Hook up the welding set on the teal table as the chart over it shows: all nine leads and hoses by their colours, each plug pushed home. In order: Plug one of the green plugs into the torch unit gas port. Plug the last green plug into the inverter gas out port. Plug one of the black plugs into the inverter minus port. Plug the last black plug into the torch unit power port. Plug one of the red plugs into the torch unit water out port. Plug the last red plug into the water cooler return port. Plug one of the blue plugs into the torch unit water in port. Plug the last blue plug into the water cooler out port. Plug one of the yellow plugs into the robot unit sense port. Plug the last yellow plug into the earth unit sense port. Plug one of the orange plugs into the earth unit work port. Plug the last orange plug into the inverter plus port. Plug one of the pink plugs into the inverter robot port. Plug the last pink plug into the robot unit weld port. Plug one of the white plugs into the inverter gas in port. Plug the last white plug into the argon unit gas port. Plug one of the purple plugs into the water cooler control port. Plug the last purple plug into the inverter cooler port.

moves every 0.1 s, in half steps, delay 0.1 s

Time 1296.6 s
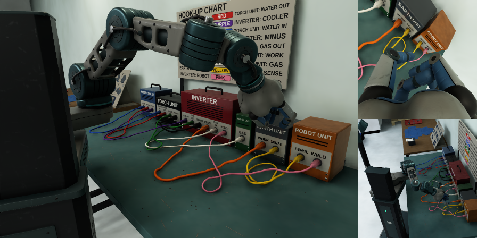C516 R562546399555572544563499423026t500478658i488500628m500522657r524500597e470484400

R432498444e463500472
R442498451
R453498463
R463502470
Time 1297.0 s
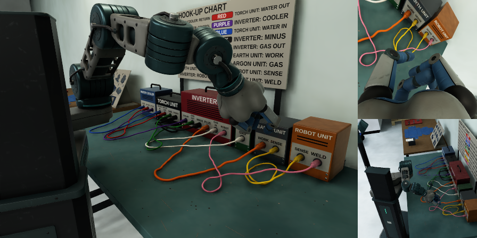C516 R548545388554572544563499423026t500478658i488500628m500522657r524500597e463484395

R481498483
hold
hold
hold
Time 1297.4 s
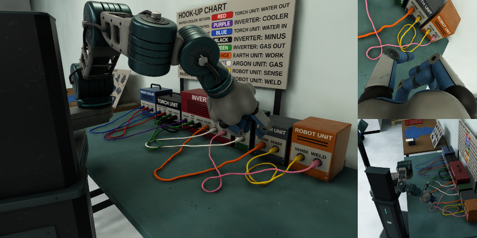C516 R544545385554572544564499423026t500478658i488500628m500522657r524500597e462483394

hold
hold
hold
hold
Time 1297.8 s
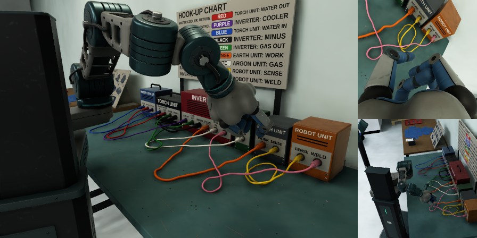C516 R544545385554572544564499423026t500478658i488500628m500522657r524500597e462483394

hold
hold
hold
hold
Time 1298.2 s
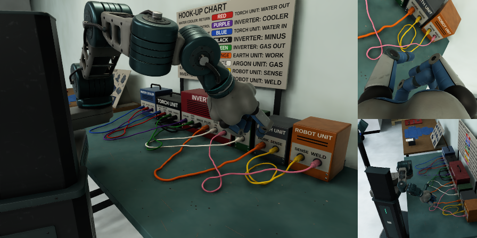C516 R544545385554572544564499423026t500478658i488500628m500522657r524500597e462483394

done
